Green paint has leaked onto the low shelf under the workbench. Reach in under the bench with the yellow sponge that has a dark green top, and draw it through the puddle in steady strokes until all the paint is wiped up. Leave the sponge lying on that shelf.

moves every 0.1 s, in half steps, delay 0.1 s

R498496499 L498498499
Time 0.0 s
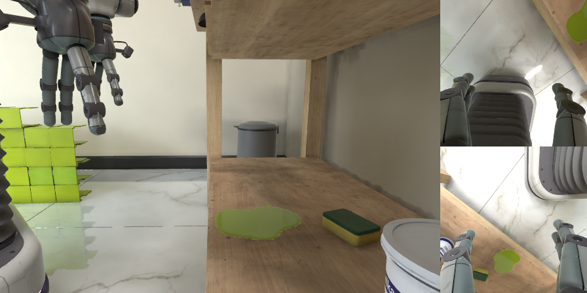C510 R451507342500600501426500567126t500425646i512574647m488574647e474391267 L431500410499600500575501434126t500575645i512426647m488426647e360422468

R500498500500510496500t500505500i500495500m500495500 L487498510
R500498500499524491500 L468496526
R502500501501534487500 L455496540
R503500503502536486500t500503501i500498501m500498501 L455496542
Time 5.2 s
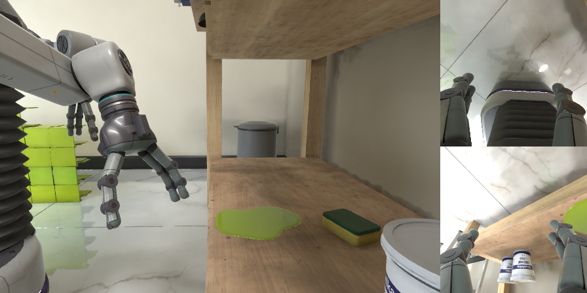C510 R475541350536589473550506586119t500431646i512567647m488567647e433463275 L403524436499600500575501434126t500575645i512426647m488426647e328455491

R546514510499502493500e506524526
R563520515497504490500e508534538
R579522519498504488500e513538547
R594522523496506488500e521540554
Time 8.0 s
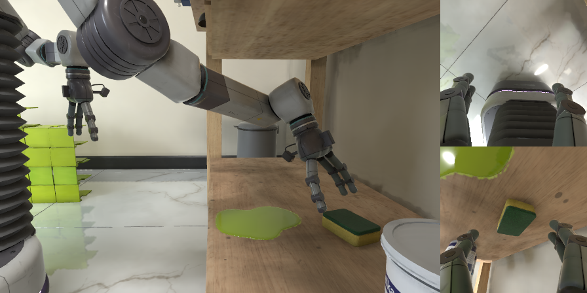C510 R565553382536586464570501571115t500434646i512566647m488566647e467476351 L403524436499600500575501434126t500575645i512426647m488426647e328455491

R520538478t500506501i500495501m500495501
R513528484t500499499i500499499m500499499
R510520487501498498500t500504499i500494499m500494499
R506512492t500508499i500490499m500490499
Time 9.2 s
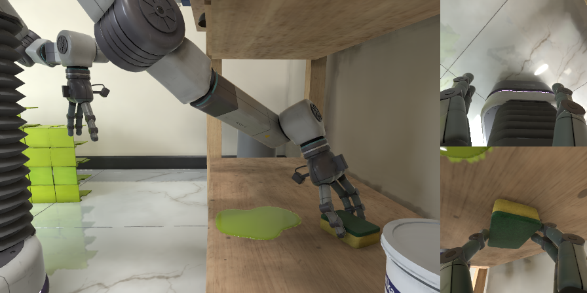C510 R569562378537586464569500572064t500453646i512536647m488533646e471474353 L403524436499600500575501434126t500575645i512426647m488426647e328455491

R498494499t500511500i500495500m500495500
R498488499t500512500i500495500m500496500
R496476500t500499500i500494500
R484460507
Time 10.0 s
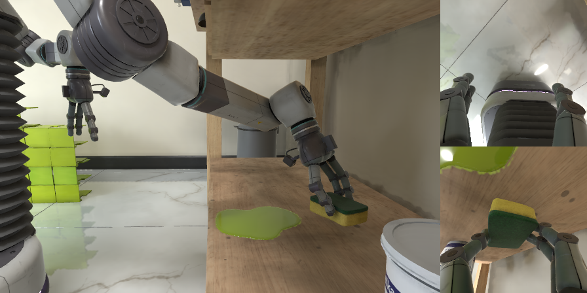C510 R561549383537586465569500572055t500457646i512531647m488527647e463479347 L403524436499600500575501434126t500575645i512426647m488426647e328455491

R483484510t500518497i500487497m500489497
Rt500517497i500487497m500489497
Rt500515497i500487497m500490498
Rt500514497i500488497m500490498
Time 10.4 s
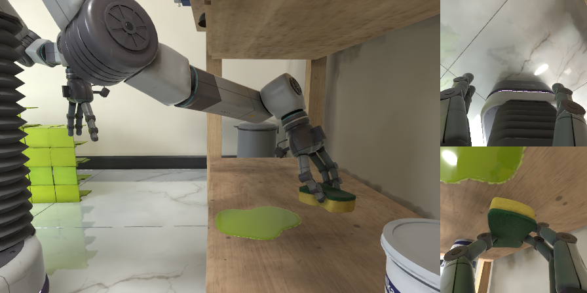C510 R559548384537586464569500572039t500467644i512526646m488520645e462480347 L403524436499600500575501434126t500575645i512426647m488426647e328455491

Rt500513497i500488498m500491498
Ri500489498m500492498
Rt500511498m500493499
Rt500508499i500493499m500495500
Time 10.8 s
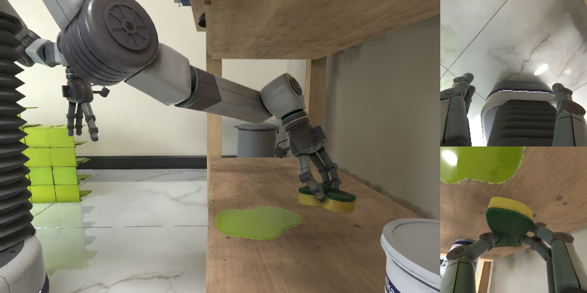C510 R559548384537586464569500572032t500470644i512522645m488516645e462480347 L403524436499600500575501434126t500575645i512426647m488426647e328455491

R487496505500498500500t500504500i500496500m500498501
R455500525500494500500t500503500m500499500
R427504541500488500500t500503500i500496500m500499500
R430504538500478500500t500503499i500496499
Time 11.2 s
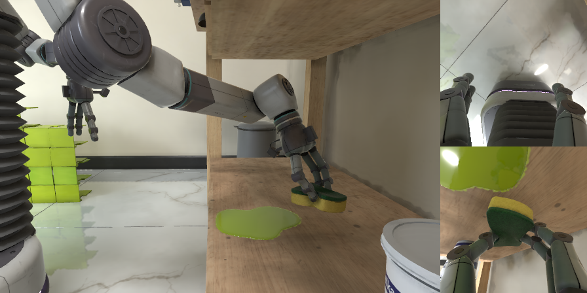C510 R551549389538586466566500575037t500467646i512524647m488518647e457482346 L403524436499600500575501434126t500575645i512426647m488426647e328455491

R446504527500468500500t500503499i500496499m500499499
R458504519500464500500i500496499
R460504518500464500500m500498499
R462504519500464500500t500507499i500494499m500496499
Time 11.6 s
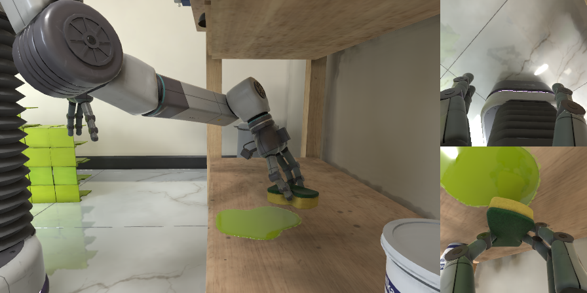C510 R541550395545586476546500589041t500464646i512525647m488520646e450485339 L403524436499600500575501434126t500575645i512426647m488426647e328455491

R460504518500464500500t500511498i500491498m500494498
R459504520500462500500t500514497i500489497m500491498
R461504521502464501500m500492498
R461504521502464501500t500510498i500492498m500495499
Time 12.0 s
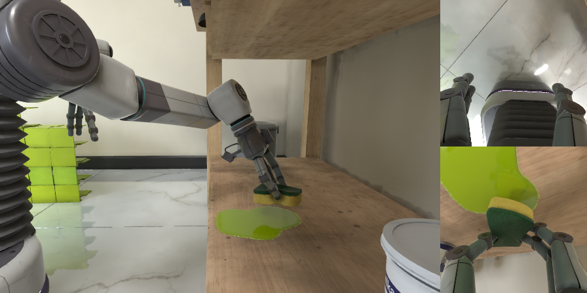C510 R533552400550586489521500598035t500468645i512523647m488517646e446486331 L403524436499600500575501434126t500575645i512426647m488426647e328455491

R461504521500464500500t500506499i500495499m500498499
R461504521500464500500t500504500m500499500
R461504521500464500500t500503500i500496500m500499500
R461502521500464500500i500496500m500499500
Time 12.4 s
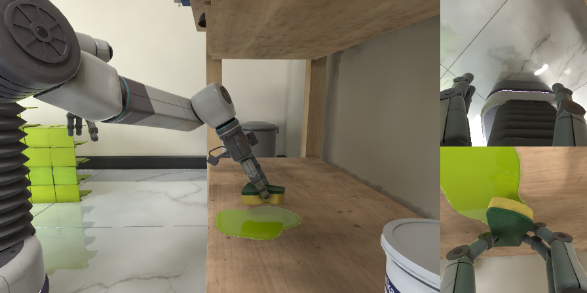C510 R525553405551586502495501600038t500466646i512524647m488519647e444486324 L403524436499600500575501434126t500575645i512426647m488426647e328455491

R461500521500464500500t500504499i500496499
R459502520502462501500
R459502520502464501500t500504499i500496498m500498499
R459504520500464500500
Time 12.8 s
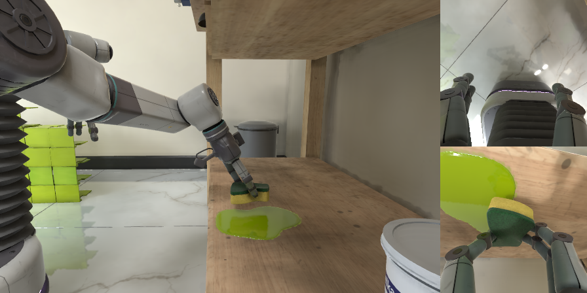C510 R516554410549586515470500595041t500464646i512525647m488520647e444484317 L403524436499600500575501434126t500575645i512426647m488426647e328455491

R459504520500464500500t500507499i500494499m500497499
R461502521500462500500t500511498i500491498m500494498
R461502521500464500500t500515497i500488497m500491497
R459504520502464501500t500516497i500487497m500490497
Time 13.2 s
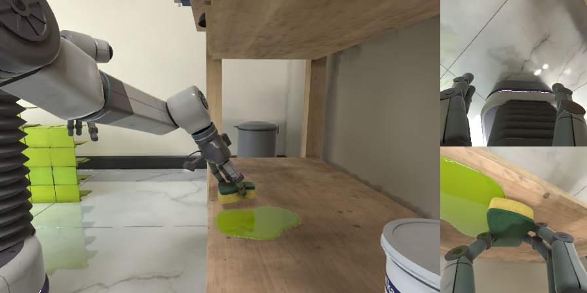C510 R509555414544586526448501586040t500465646i512525647m488519647e446483313 L403524436499600500575501434126t500575645i512426647m488426647e328455491

R457510521502468501500t500512498i500490498m500493498
R456522523500478500500t500507499i500493499m500496499
R460530525500488500500t500505499i500495499m500498500
R469526518t500504499i500496499m500499500
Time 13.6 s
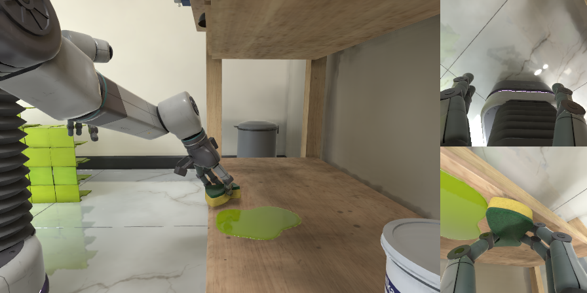C510 R499560420538586534432501574035t500468646i512522647m488517646e447482312 L403524436499600500575501434126t500575645i512426647m488426647e328455491

R478518512t500504499i500496499
R490508504t500504499i500497499m500499499
hold
Rt500505500m500499500
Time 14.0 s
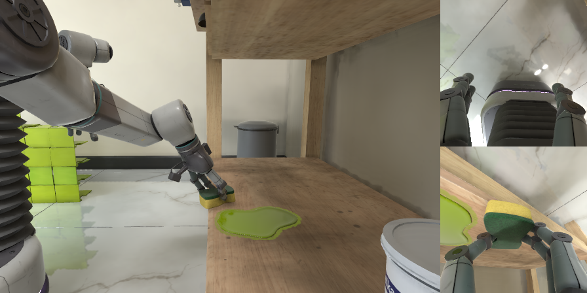C510 R496562422538586534432501573039t500464646i512523647m488519646e445483314 L403524436499600500575501434126t500575645i512426647m488426647e328455491

Rt500507500m500497500
Rt500510499i500493498m500495499
Rt500513498i500492498m500493498
hold
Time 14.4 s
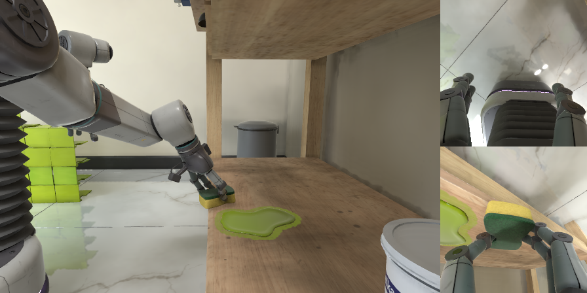C510 R496562422538586534432501573040t500464646i512523647m488519647e445483314 L403524436499600500575501434126t500575645i512426647m488426647e328455491

R499498493t500510498m500495499
R499498471t500508499i500495499m500497499
R500498452t500506499i500496499m500498500
R503500441
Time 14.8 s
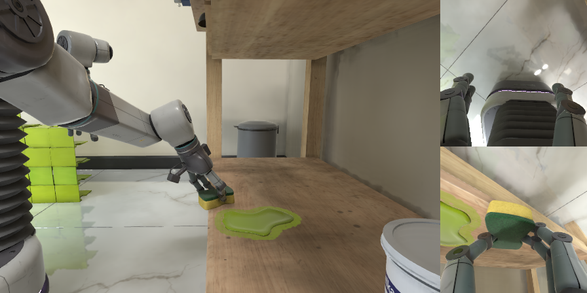C510 R496562417538586535432500573038t500466646i512524647m488519647e445482310 L403524436499600500575501434126t500575645i512426647m488426647e328455491

R505500441t500505499i500496499m500498499
R504500443
R504500443t500505499m500497499
R502498442
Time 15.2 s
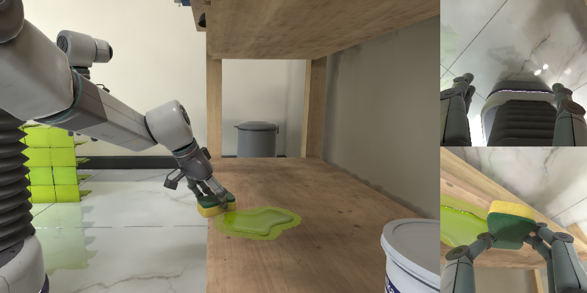C510 R496562407538586535432500573041t500465646i512525647m488520647e445479302 L403524436499600500575501434126t500575645i512426647m488426647e328455491

R502500442t500508499i500493499m500495499
R505500441t500510498i500491498m500493498
R505500441
R503498439t500508499i500492498m500494499
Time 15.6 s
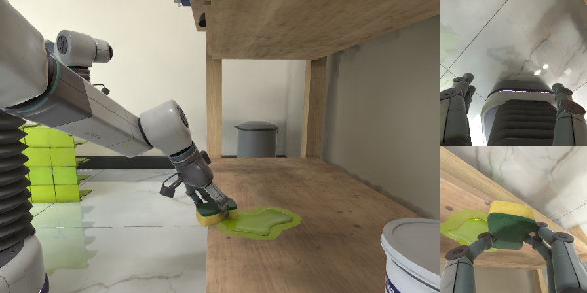C510 R497562395538586535432500573039t500466645i512525647m488520647e445473291 L403524436499600500575501434126t500575645i512426647m488426647e328455491

R503498441t500506499m500496499
R504498443i500494499
R504498443t500505499i500495499m500497499
R504498443
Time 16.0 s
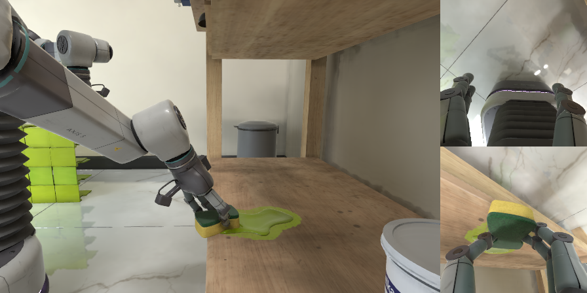C510 R497562384538586535432500573039t500466646i512525647m488520647e445468283 L403524436499600500575501434126t500575645i512426647m488426647e328455491

R502498442t500504500
R501498444t500505500
R500496448500506500500t500507499i500493498m500495499
R504488458500516500500t500509499
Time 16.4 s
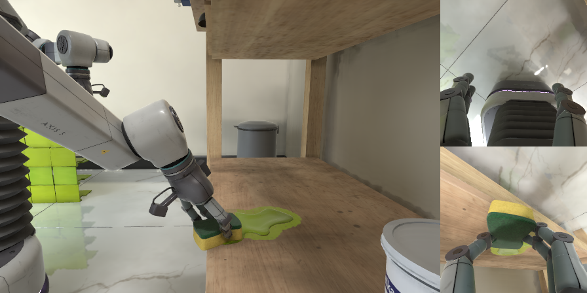C510 R497562374537586535432500573041t500464646i512525647m488520647e444463278 L403524436499600500575501434126t500575645i512426647m488426647e328455491

R507482457500528500500i500492498m500494499
R513486432498536499500m500495499
R515496415498538499500t500507499i500494499m500496499
R515510433500536500500t500506499m500497499
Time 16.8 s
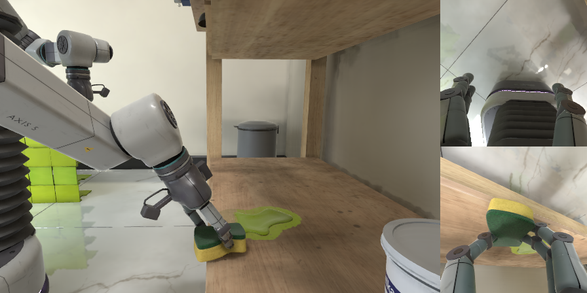C510 R500560360544586525451500587039t500466646i512524647m488519647e434460273 L403524436499600500575501434126t500575645i512426647m488426647e328455491

R511516472500536500500t500505499i500495499m500498499
R510512519499538497500
R507506551498538499500i500495499
R511500567500536500500
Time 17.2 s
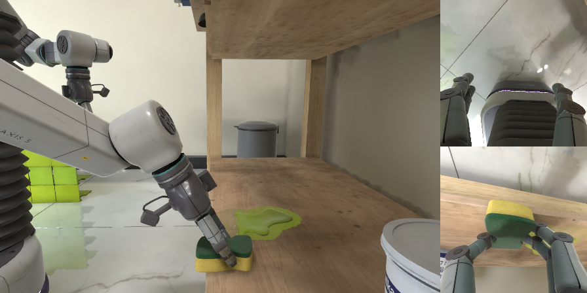C510 R503563360549586512476500597041t500464646i512524647m488519646e426469281 L403524436499600500575501434126t500575645i512426647m488426647e328455491

R517498574500534500500t500510499i500493499m500495500
R520496573500526500500t500513498i500491498m500493499
R520496573500516500500t500515497i500490497m500492498
R518496572t500512498i500492498m500494498
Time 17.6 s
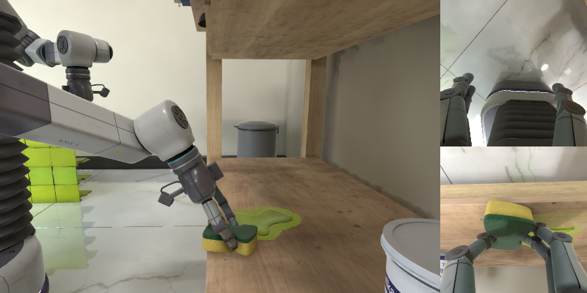C510 R507562374551586502495500600037t500466646i512522647m488517647e426480298 L403524436499600500575501434126t500575645i512426647m488426647e328455491

R512496570t500509499i500494499m500496499
R504494564t500507499i500496499m500498499
R500496563t500506499i500497499m500499500
R498500562t500505499
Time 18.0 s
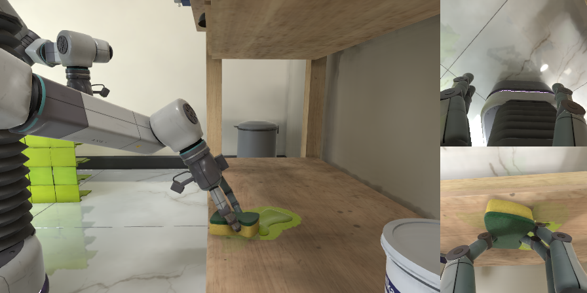C510 R509562387551586502495501600038t500466646i512523647m488518646e429484309 L403524436499600500575501434126t500575645i512426647m488426647e328455491

R498502564m500499500
R497500566t500505499i500496499
R495500565
R496500563t500508499i500495499m500497499
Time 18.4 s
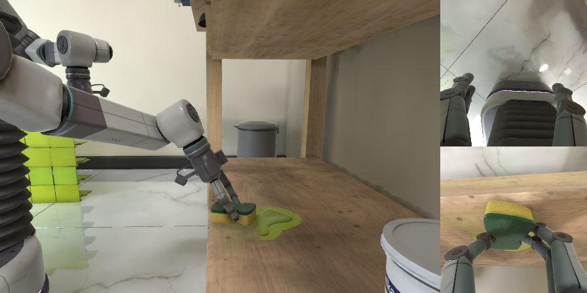C510 R509562400551586502495501600041t500463646i512523647m488519647e431487320 L403524436499600500575501434126t500575645i512426647m488426647e328455491

R496498563t500511499i500493499m500495499
R496496563t500514498i500491498m500493498
R495492559502494501500i500492498
R499482545502482501500t500510498i500494498m500496498
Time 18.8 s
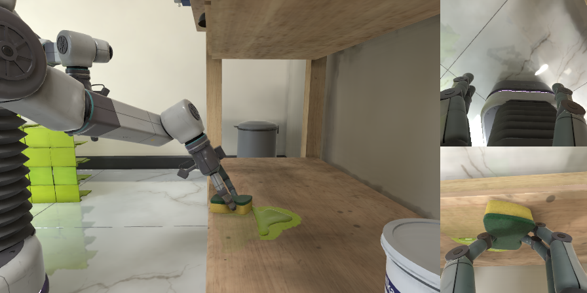C510 R508562414551586503494501600036t500466646i512522647m488517646e432488330 L403524436499600500575501434126t500575645i512426647m488426647e328455491

R505478541500472500500t500507499i500495499m500497499
R510484567501466498500t500505499i500496499m500498499
R511496584502464501500i500496499m500498500
R506510570502462501500t500505499i500496499m500499500
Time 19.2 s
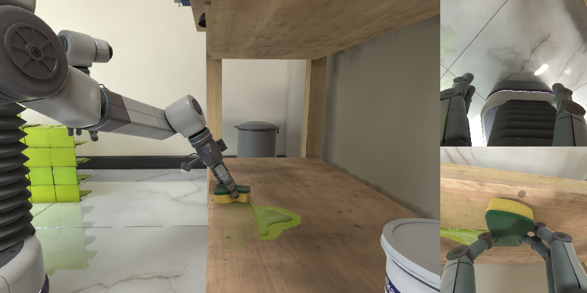C510 R509560427549586514472500596038t500466646i512524647m488518646e438488335 L403524436499600500575501434126t500575645i512426647m488426647e328455491

R504514538500468500500t500505499i500496499
R502510512500482500500
Rt500505499i500496499
Rt500506499i500495499
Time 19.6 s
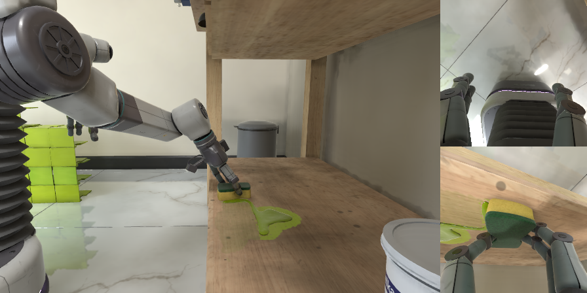C510 R509562432547586521458501591041t500464646i512524647m488519647e442487336 L403524436499600500575501434126t500575645i512426647m488426647e328455491

Rt500508499i500494499m500496499
Rt500510498i500492498m500495498
Rt500512498i500491498m500494498
hold
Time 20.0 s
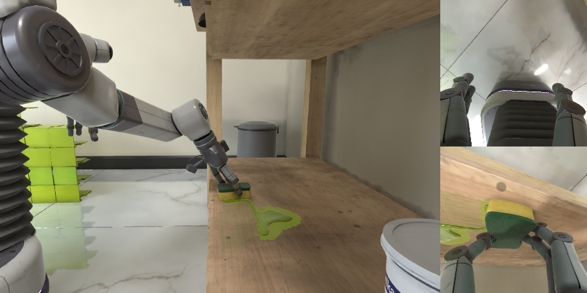C510 R509562432546586521458500591040t500464645i512524647m488519646e442487336 L403524436499600500575501434126t500575645i512426647m488426647e328455491

Rt500510499
Rt500508499i500494498m500496499
Rt500506500i500495499m500497500
Ri500496499m500498500
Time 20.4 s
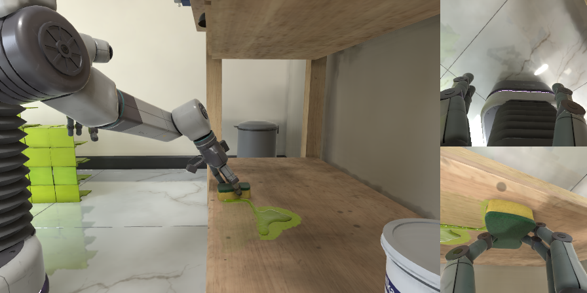C510 R509562432546586521458500591038t500466646i512523647m488518646e442487336 L403524436499600500575501434126t500575645i512426647m488426647e328455491

Rt500505499
Rt500506499i500496499
Rt500506499i500496499m500498499
hold
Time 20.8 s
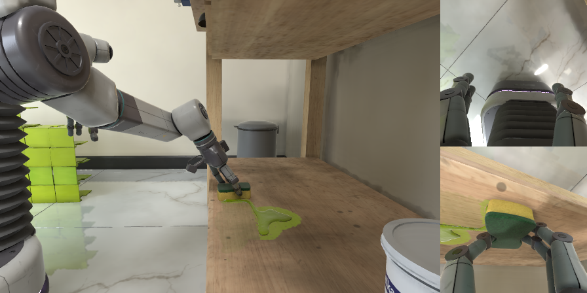C510 R509562432546586521458500591040t500464646i512524647m488519647e442487336 L403524436499600500575501434126t500575645i512426647m488426647e328455491

Rt500508499i500494499m500497499
Rt500510499i500493499m500495499
Rt500511498i500492498m500494498
Rm500494499
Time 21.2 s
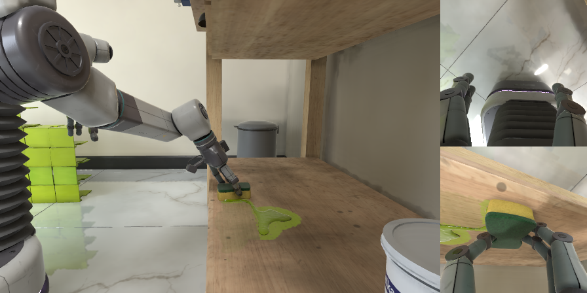C510 R509562432546586521458500591040t500465646i512524647m488519647e442487336 L403524436499600500575501434126t500575645i512426647m488426647e328455491

Rt500508498i500494498m500496499
Rt500506499i500495499m500497500
Rm500498499
Rt500505499i500496499
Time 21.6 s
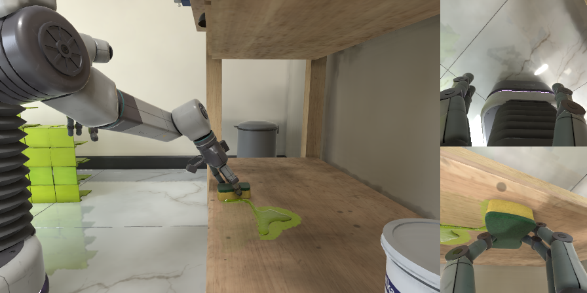C510 R509562432546586521458500591039t500465646i512524647m488519647e442487336 L403524436499600500575501434126t500575645i512426647m488426647e328455491

Rm500498499
Rm500498500
Rt500509499i500493498m500496499
Rt500513498i500491497m500493498
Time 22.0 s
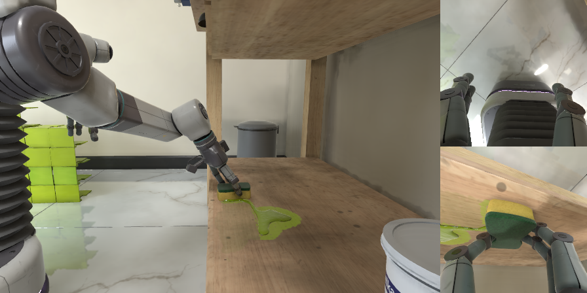C510 R509562432546586521458500591041t500464646i512524647m488520647e442487336 L403524436499600500575501434126t500575645i512426647m488426647e328455491

Rt500514498i500490498m500492498
Rt500512498
Rt500509499i500493499m500495499
Rt500507499i500495499m500498500
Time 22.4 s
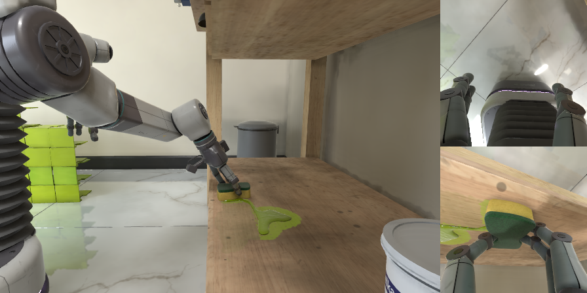C510 R509562432546586521458500591036t500467646i512522647m488517646e442487336 L403524436499600500575501434126t500575645i512426647m488426647e328455491

Rt500505499i500496499
Ri500496499m500499500
Ri500496499
hold
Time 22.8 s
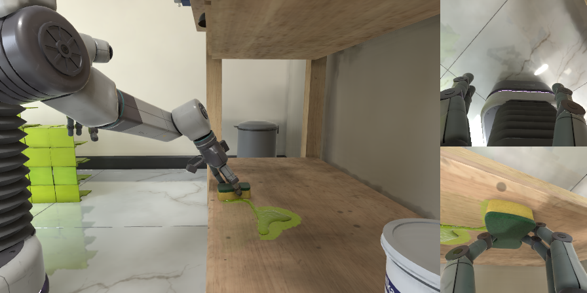C510 R509562432546586521458500591039t500465646i512523647m488519647e442487336 L403524436499600500575501434126t500575645i512426647m488426647e328455491

hold
R501498481500490500500t500506499
R506498455500476500500i500496499
R512500434500472500500t500505499m500498499
